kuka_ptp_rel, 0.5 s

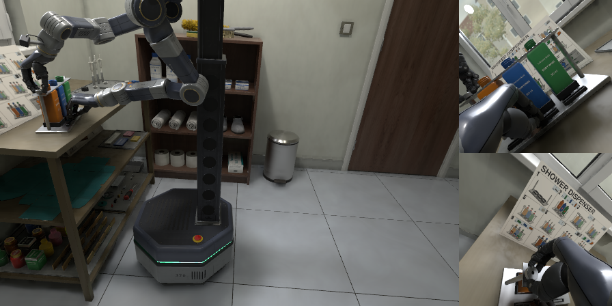R joints -24 73 -75 62 31 -98 94, 481 171 926, 0 1 -100, 96 -27 0, 16, tips 12 29 124, 24 61 125, 6 59 124, -10 41 57, -21 41 52. L joints 29 -28 -44 98 -87 -14 71, 438 51 790, 58 -2 -82, -82 2 -58, 0, tips 12 -48 122, 21 -49 125, 4 -52 126, -12 -46 121, -28 -49 110. Torso joints 578. Base. Camera -144 1173 1199, -5 -89 -45, -100 3 5

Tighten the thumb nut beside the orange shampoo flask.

R: PTP_REL {A1 -11.62, A2 3.27, A3 4.67, A4 -20.86, A5 1.48, A6 -8.06, A7 16.33}
R: GRIP(1.6)
R: SET_thumb({thumb_x 0.8, thumb_y -3.1, thumb_z 1.4})
R: SET_index({index_x 0.3, index_y 3.0, index_z 1.2})
R: SET_middle({middle_x -0.1, middle_y 1.9, middle_z 1.3})
R: SET_ring({ring_x 0.4, ring_y 0.8, ring_z -0.9})
R: SET_little({little_x -0.4, little_y 1.1, little_z -1.3})
L: PTP_REL {A1 0.14, A2 -0.02, A3 -0.14, A4 0.10, A5 0.47, A6 -0.03, A7 -0.56}
SET_torso({t1 -0.8})
